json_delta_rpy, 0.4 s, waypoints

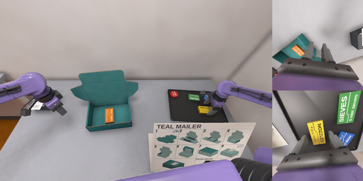R 426 -535 45, -1 0 -100, 97 -24 -1, 73. L 464 317 196, 0 0 -100, 73 69 0, 30. Base. Head -9 53. Camera 124 -12 739, 59 -9 -80, -16 -99 0

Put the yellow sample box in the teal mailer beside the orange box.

{"right": {"position": {"x": -0.2, "y": 0.5, "z": -26.3}, "rotation": {"roll": 0.0, "pitch": -0.2, "yaw": 0.5}}, "left": {"position": {"x": -0.5, "y": 0.2, "z": 0.2}, "rotation": {"roll": -0.2, "pitch": 0.0, "yaw": 0.0}}, "base": {"forward": 0.1, "left": 0.0, "turn_left": 0.0}}
